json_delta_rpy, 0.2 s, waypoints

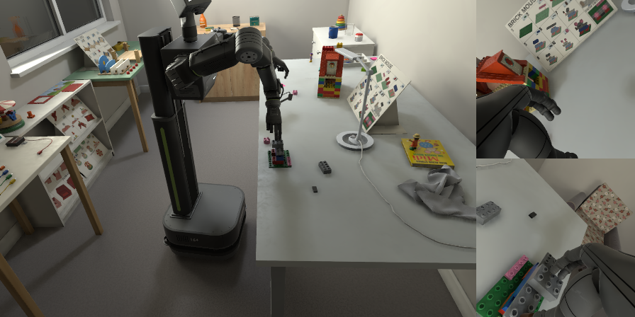R 443 -164 852, 0 0 -100, 19 -98 0, 52, tips 13 7 105, 19 71 106, 5 72 105, -8 34 56, -18 33 50. L 401 402 907, 0 0 -100, -98 -18 0, 52, tips 13 -7 104, 20 -71 105, 6 -72 105, -8 -34 55, -18 -33 50. Base. Camera 554 -1363 1527, -20 81 -55, 98 20 -6

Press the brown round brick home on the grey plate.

{"right": {"position": {"x": 0.3, "y": -1.1, "z": -4.5}, "rotation": {"roll": 0.1, "pitch": 0.1, "yaw": -1.7}, "thumb": {"thumb_x": 0.1, "thumb_y": -0.3, "thumb_z": 0.0}, "index": {"index_x": 0.0, "index_y": 0.2, "index_z": 0.0}, "middle": {"middle_x": 0.0, "middle_y": 0.1, "middle_z": 0.0}, "ring": {"ring_x": 0.0, "ring_y": 0.0, "ring_z": 0.1}, "little": {"little_x": 0.1, "little_y": 0.0, "little_z": 0.1}}, "left": {"position": {"x": 0.1, "y": -0.2, "z": 0.2}, "thumb": {"thumb_x": 0.0, "thumb_y": -0.1, "thumb_z": 0.0}, "index": {"index_x": 0.1, "index_y": -0.5, "index_z": 0.3}, "ring": {"ring_x": 0.0, "ring_y": -0.1, "ring_z": 0.0}, "little": {"little_x": 0.2, "little_y": 0.1, "little_z": 0.0}}, "base": {"forward": -0.2, "left": 0.0, "turn_left": 0.0}}
